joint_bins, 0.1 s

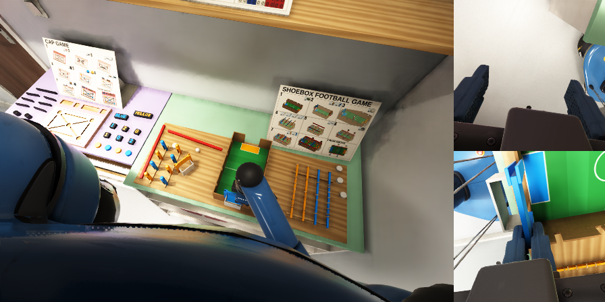R joints -45 -3 113 0 -110 -44, 315 16 152, 0 0 -100, 100 -2 0, 10. L joints 72 27 78 0 -105 -72, 242 703 181, 0 0 -100, 0 -100 0, 94. Torso joints 802. Base. Camera 92 18 909, 46 13 -88, 28 -96 0

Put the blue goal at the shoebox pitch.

128 127 124 128 133 128 0 128 128 128 128 128 128 255 128 128 128 128
